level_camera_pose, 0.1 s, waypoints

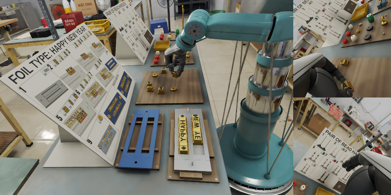R 78 60 954, 0 100 0, -92 0 38, 96, tips 15 -12 123, 21 106 124, 4 106 125. L 73 343 657, 0 100 0, 68 0 -73, 5, tips 15 -33 124, 16 -62 125, 7 -44 66. Base. Camera 379, -7 56 82, 99 13 0
R520515488500600500408500538096t500500500i500500500m500500500 L518586414500600500568500427005t500500500i500500500m500500500 B500500500

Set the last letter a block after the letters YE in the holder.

L518584414500600500567500426000t501494498i500506498
